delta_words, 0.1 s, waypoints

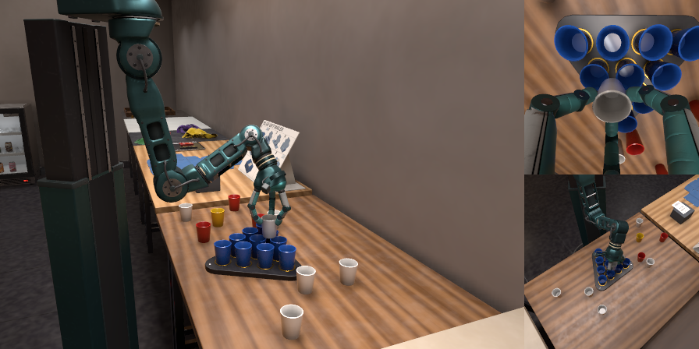R 26 439 1092, 0 100 0, -78 0 63, 44, tips 0 -30 152, 26 15 152, -26 15 152. Base. Camera 1352, 0 27 96, 100 -1 0

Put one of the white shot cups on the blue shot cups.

R down 3 tipaway 0 open 3t500499500i501501500m499501500 B500500500
